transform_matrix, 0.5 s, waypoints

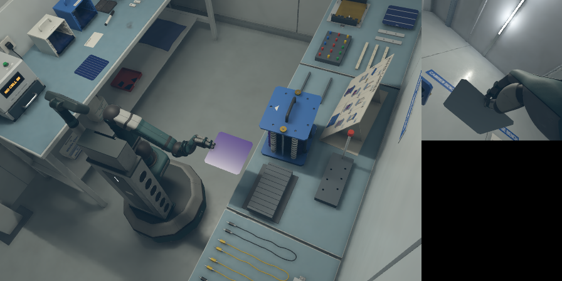R 73 -487 226, -1 -100 6, 0 6 100, 0, tips 15 43 124, 23 53 125, 5 52 124. Base. Camera -560 -997 1564, 42 33 -85, 40 -90 -16
matrix: 1.000 0.003 -0.006 0.073 -0.006 0.059 -0.998 -0.487 -0.003 0.998 0.059 0.226; gripper: 0.000; thumb: 0.015 0.043 0.124; index: 0.023 0.053 0.125; middle: 0.005 0.052 0.124
base: 0.000 0.000 0.000

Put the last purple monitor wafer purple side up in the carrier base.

matrix: 1.000 0.003 -0.005 0.073 -0.005 0.059 -0.998 -0.487 -0.003 0.998 0.059 0.226; thumb: 0.017 0.063 0.114; index: 0.021 0.043 0.121; middle: 0.005 0.043 0.119
base: 0.134 0.000 0.001
